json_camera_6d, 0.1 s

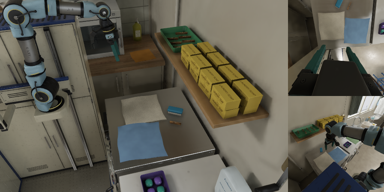R -142 -218 1179, 23 76 61, 5 61 -79, 64. Camera 1023, -4 -77 -64
{"arm": {"position": [-0.142, -0.218, 1.179], "rotation": [0.972, -0.211, -0.098, 0.054, 0.614, -0.787], "gripper": 0.064}}

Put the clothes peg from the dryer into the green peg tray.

{"arm": {"position": [-0.110, -0.180, 1.200], "rotation": [0.962, -0.226, -0.155, 0.018, 0.617, -0.787], "gripper": 0.064}}
